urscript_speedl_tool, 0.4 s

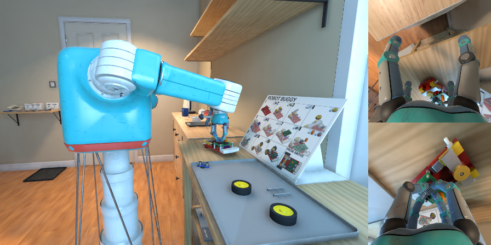R 165 237 880, 1 100 -3, 88 1 47, 9, tips 0 -11 122, 12 0 123, 0 11 122, -13 0 123. L 188 198 1114, 0 100 0, 85 0 53, 126, tips 0 73 123, 72 0 123, 0 -73 123, -72 0 123. Base. Camera 1111, 0 17 98, 100 1 0

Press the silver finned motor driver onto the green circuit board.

speedl(in_tool([0.001, 0.001, 0.015, 0.00, 0.00, 0.00]), a=5) # right
rq_move(255) # right
set_thumb([0.000, 0.009, -0.011]) # right
set_index([-0.013, 0.003, -0.020]) # right
set_middle([0.000, -0.014, -0.022]) # right
set_ring([0.014, 0.003, -0.018]) # right
speedl(in_tool([0.000, 0.000, 0.001, 0.00, 0.00, 0.00]), a=5) # left
rq_move(0) # left
set_thumb([0.000, 0.000, 0.000]) # left
set_index([0.000, 0.000, 0.000]) # left
set_middle([0.000, 0.000, 0.000]) # left
set_ring([0.000, 0.000, 0.000]) # left
set_base([0.000, 0.000, 0.000])
